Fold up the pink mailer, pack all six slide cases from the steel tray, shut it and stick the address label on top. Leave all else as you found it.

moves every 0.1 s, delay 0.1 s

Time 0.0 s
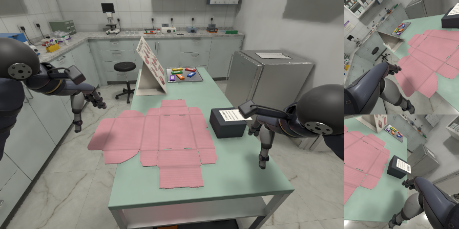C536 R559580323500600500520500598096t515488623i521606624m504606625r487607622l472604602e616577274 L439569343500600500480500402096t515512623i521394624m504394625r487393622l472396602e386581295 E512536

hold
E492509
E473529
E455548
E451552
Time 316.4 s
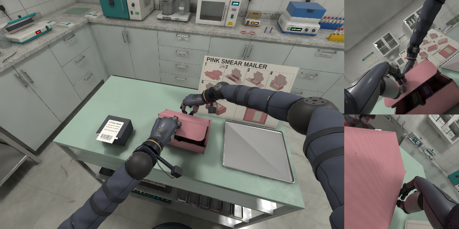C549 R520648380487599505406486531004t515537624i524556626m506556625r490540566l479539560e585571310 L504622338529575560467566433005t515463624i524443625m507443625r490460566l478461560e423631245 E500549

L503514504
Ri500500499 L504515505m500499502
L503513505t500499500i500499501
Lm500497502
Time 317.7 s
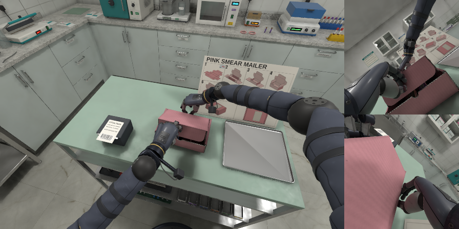C549 R520648380487599505406486532005t515537624i524556625m506556625r490540566l479539560e585571311 L505632340529574560468567433003t515463625i524443626m506446625r490460566l478461560e427632241 E500549

L498516501m501491503e500500495
L499515502i499500500e502501497
L500514502i499501500e502501498
L500512502i500502500m500490504
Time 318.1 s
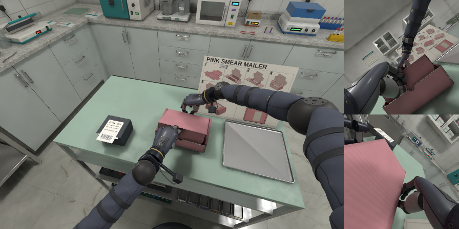C549 R520648380487599505406486532004t515537624i523556625m506556625r490540566l479539560e585571311 L505637339529574561468567433004t515463625i524442626m506446625r490460566l478461560e427633238 E500549

L500508502
L500505503m500489504
Li500501499
hold
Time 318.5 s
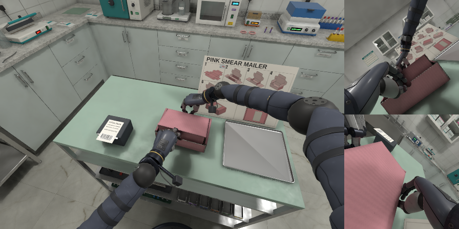C549 R520648380487599505406486532004t515537624i523556625m506556625r490540566l479539560e585571311 L504640338529574561468567433003t515463625i524443626m506445625r490460566l478461560e427633236 E500549

Lm501489503
L500502502
L499502500m501488503
Ri502501500 L498501496
L497501492
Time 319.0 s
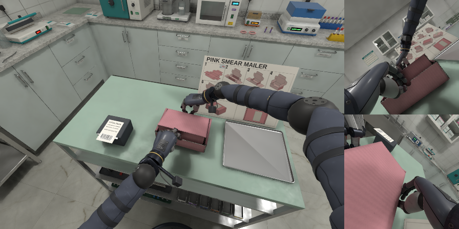C549 R520648380487599505406486532004t515537624i523556625m506556625r490540566l479539560e585571310 L504640337529574560468567433004t515463625i524444625m506443626r490460566l478461560e427633235 E500549

R498500500 L493498489m500494502
R501499506500499500500i501501501 L487492487m500498501
R503499511500499500500i499500500 L479488491499500501500m499505499
R503499513 L470487500498500501500m499508498
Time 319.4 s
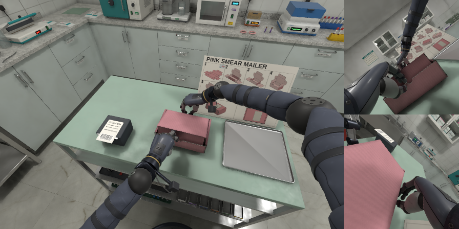C549 R519648380487599504406486531005t515537624i525557625m506556625r490540566l479539560e583572311 L502640333529574560468567433008t515463625i524444625m507434628r490460566l478461560e423632231 E500549

R502489511 L463487508497500501500m500507498
R501470506 L460486511497500501500m500504498
R500457498 L460485512497500501500m500502499
R499456488 L461487511497500501500e458474516
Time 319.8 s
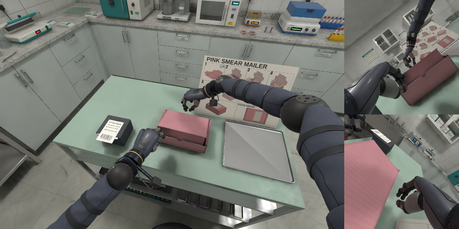C549 R521644385487599504406486530005t515537624i524557625m506556625r490540566l479539560e581569312 L488634334528577558467564431004t515463625i524444625m506442626r490460566l478461560e407626235 E500549

R496464475i500499500 L471490508498500501500
R492474462e529466490 L486495504
R490484453e526467488 L497499501e497498500
R488492450 Le501501500
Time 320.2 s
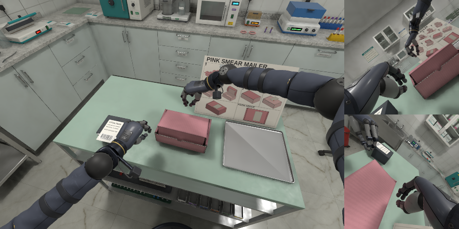C549 R519627378487599505406486530005t515537624i524556625m506556625r490540566l479539560e593555309 L474629338527579555466561429004t515463625i524444625m506444625r490460566l478461560e394617239 E500549

R486498450
R485501450
R488502461
R494502481
